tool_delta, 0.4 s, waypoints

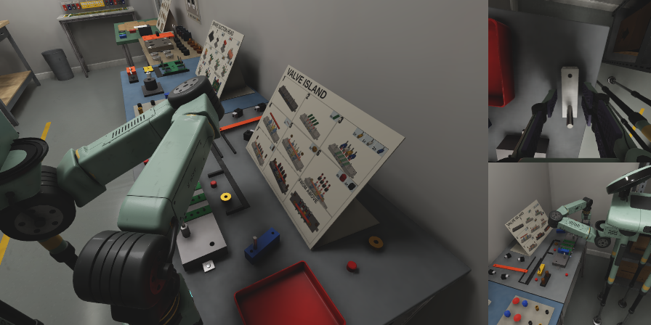R -132 478 123, 0 100 0, -85 0 -52, 42. Base. Camera 517, -4 64 77, 100 6 0

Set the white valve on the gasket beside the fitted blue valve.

R500500508500500499500 B500500500
